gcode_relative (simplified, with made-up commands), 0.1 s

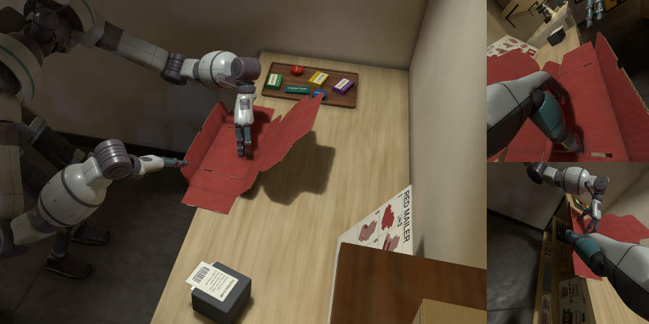R 593 -296 866, 8 1 -100, 40 91 4, 36, tips 74 127 93, 37 176 121, 6 190 126. L 787 60 820, 2 -2 -100, -29 96 -3, 117, tips 22 11 152, 30 -126 155, 6 -128 154. Base. Camera 1090 -1298 1979, -16 72 -67, 97 23 2

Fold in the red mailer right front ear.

T1 G91 G1 X0.0 Y0.0 Z0.0 A0.0 B0.0 C0.0 S4.7
T1 M100 (thumb) -5.2 -8.5 8.1
T1 M100 (index) 0.9 -12.0 10.6
T1 M100 (middle) 0.5 -59.7 0.9
T2 G91 G1 X0.0 Y0.0 Z0.0 A0.0 B0.0 C0.0 S102.2
T2 M100 (thumb) -0.1 1.5 -0.8
